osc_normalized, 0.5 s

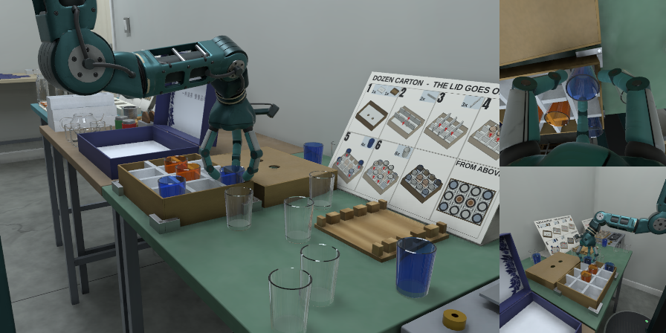R 419 3 83, 0 0 -100, -80 -60 0, 55, tips 0 -36 152, 31 18 152, -32 18 152. Base. Camera -220 -672 363, 69 67 -28, 70 -71 0

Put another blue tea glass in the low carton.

[0.000, 0.000, 0.053, 0.000, 0.000, 0.000, 0.22, 0.000, 0.000, 0.000, 0.000, 0.000, 0.000, -0.004, 0.006, 0.000, 0.000, 0.000, 0.000]
